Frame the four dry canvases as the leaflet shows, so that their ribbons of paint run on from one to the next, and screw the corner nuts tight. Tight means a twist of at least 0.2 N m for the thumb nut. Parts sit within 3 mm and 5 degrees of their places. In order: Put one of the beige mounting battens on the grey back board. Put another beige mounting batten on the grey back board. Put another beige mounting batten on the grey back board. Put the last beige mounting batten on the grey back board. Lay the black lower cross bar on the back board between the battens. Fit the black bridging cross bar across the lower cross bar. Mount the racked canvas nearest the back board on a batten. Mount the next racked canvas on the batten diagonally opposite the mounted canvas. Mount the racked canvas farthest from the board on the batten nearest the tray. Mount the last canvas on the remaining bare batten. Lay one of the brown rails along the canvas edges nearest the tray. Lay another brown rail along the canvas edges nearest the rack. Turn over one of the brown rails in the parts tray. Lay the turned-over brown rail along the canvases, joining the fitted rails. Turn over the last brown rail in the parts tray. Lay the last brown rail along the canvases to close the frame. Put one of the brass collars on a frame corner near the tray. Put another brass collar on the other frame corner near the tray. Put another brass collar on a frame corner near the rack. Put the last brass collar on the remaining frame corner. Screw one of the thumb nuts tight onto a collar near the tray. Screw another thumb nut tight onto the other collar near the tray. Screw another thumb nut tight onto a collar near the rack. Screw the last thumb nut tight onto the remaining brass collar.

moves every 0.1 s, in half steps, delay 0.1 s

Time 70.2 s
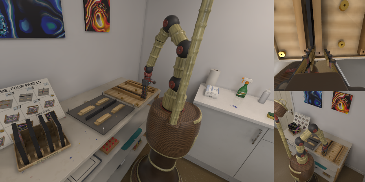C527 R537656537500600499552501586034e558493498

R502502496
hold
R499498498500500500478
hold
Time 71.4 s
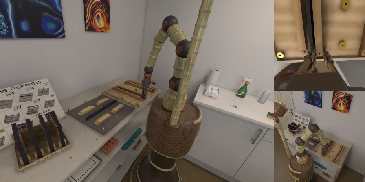C527 R537657537500600499551501586024e558493499

hold
hold
R507496507502496499500
R514494517502492499500
R515496523500492500500
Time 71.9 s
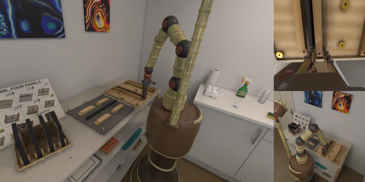C527 R538657538500600500549500587024e558493499

R513498520500494500500
R509498511500496500500
hold
hold
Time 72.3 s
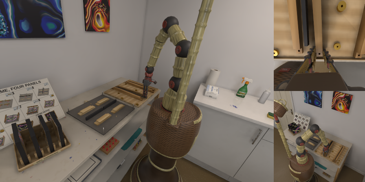C527 R540657541500600499546501589024e559493501

hold
hold
R501498497500500500514
R501498497500500500506
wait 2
